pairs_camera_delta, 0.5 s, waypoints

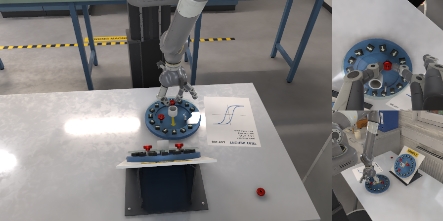R 27 -43 1220, 0 73 68, 83 -38 41, 19, tips 0 -23 175, 30 100 174, 0 20 177, -30 101 174. Base. Camera 1600, 1 -73 -69

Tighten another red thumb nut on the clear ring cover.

position x=+0 y=-1 z=-1 rotation rx=+0.0 ry=+4.4 rz=+4.2 grip=-15 thumb thumb_x=+0 thumb_y=+26 thumb_z=-12 index index_x=+0 index_y=-1 index_z=+1 middle middle_x=+0 middle_y=-38 middle_z=-21 ring ring_x=+0 ring_y=-5 ring_z=+2 | base forward=+0 left=+0 turn_left=+0.0
